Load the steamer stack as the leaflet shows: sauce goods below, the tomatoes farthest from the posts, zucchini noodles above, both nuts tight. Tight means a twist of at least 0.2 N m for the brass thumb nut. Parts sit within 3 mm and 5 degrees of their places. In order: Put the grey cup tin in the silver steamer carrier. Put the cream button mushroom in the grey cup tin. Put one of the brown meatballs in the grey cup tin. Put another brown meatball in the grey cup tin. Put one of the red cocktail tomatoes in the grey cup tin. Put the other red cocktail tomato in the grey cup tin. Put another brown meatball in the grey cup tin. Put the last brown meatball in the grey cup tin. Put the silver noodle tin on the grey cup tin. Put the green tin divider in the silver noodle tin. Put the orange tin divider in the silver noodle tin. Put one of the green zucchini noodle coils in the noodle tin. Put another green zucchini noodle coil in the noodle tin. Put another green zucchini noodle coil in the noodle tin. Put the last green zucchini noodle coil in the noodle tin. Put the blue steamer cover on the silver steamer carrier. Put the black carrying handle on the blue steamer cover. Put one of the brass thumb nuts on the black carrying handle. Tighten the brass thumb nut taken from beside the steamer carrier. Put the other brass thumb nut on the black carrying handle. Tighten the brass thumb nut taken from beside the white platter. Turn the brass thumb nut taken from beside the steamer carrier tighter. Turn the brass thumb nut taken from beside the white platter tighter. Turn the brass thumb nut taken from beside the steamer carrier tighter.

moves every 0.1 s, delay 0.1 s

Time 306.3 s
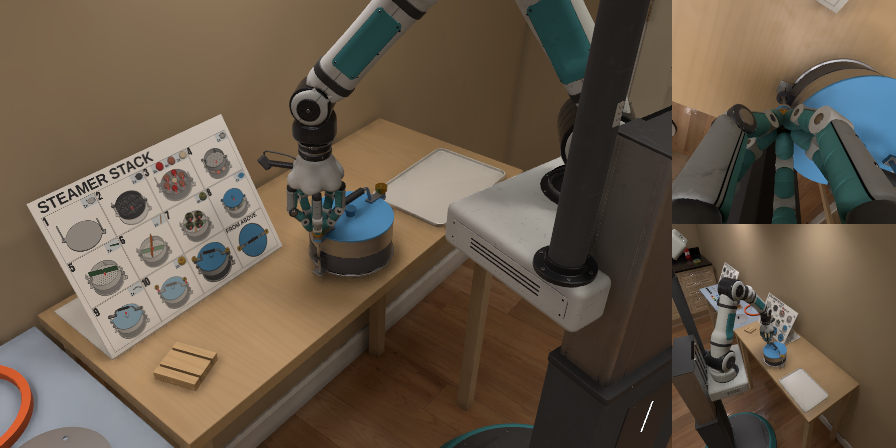C537 R489697508499600500598501521011t500486647i511495646m508513647r493509646l486495647e561562495

R503504500r494501502l506500498
Ri505503502m499498499l505501498
R502503500500500499500r494502502l505501497
R503499500m499498498
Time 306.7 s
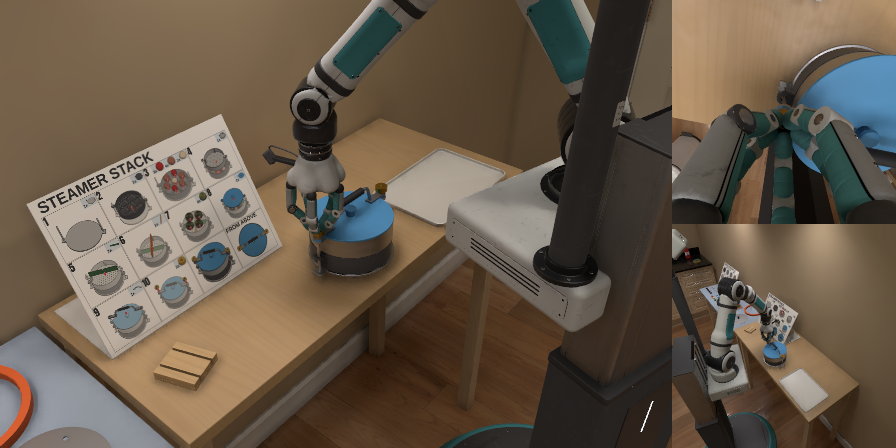C537 R489697508499600500599501515011t500486647i511495646m509512648r492509646l487495648e561562495

R503494500i506503501r495503502
R502491500i505502501l505502496
R502492500500499500500i499499500r502501500l500501500
R501495500500484500500i497498499m500500501r504500499l498500501
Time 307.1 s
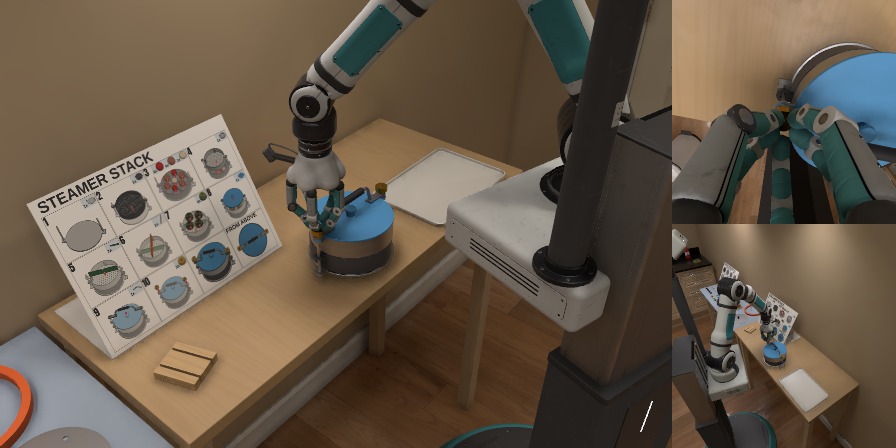C537 R490695508500600500599500516013t500486647i517498648m508510646r488511648l490496645e562561494

R501498500500466501500i496498499
R501499500500456501500
R502499500500455500500
R501499500500469500500
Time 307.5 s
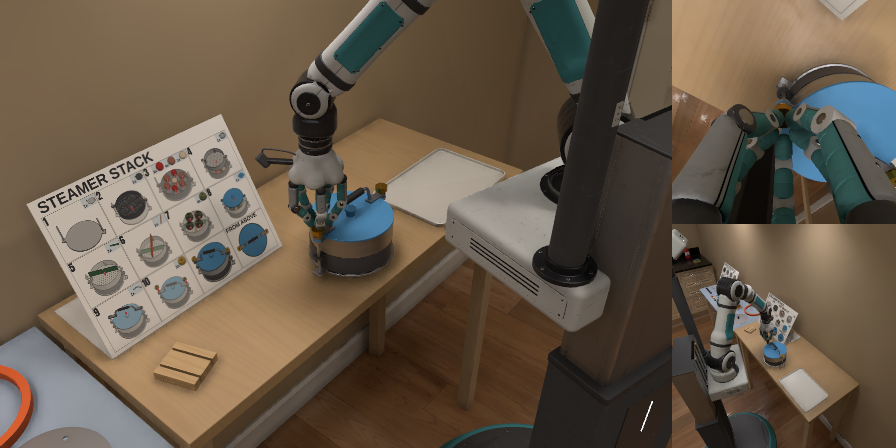C537 R490694508499600499578501562012t500486647i513496647m508511647r491511647l488496646e563561494

hold
R501499500500498500500
hold
Ri501500500m501501500l499500501
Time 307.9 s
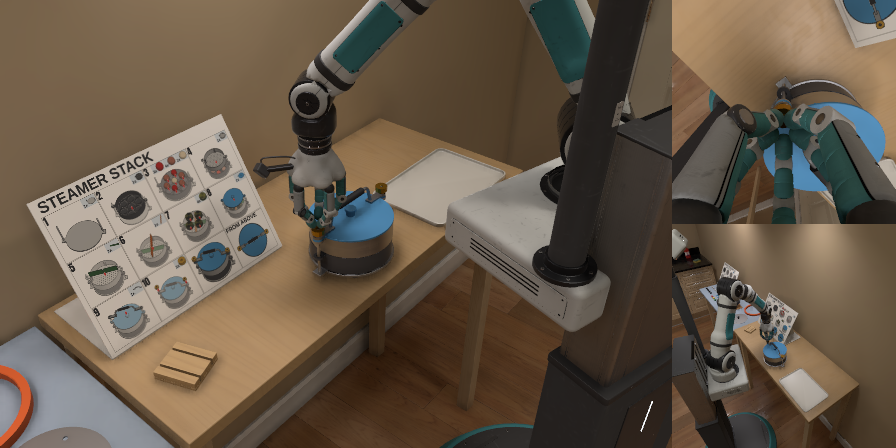C537 R489694508500600499565501576012t500486647i513496647m508511647r491511647l488496646e563561494

Rt500496500i504499500m503504500r498503500l495499501
Rt500493500i507497500m505507500r496506500l492498501
R501500499t500490500i510497500m506509500r494508500l490497500
Ri508497500m505507500r495507500
R502501500
